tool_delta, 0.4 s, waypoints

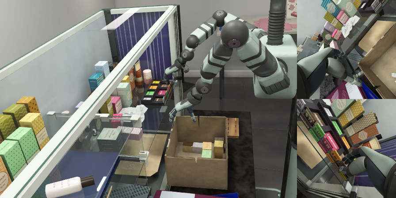R 46 745 1595, -5 99 12, -99 -7 14, 17, tips 13 24 105, 18 54 105, 4 54 106, -10 54 102. L 76 725 1147, -1 100 0, 97 1 -24, 81, tips 13 10 103, 18 -89 104, 3 -89 105, -11 -90 102. Base. Camera 1093, -5 46 88, 99 11 0

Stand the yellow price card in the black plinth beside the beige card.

R500466469500500500501t500500500i500500500m500500500r500500500 L500500500 B500500500
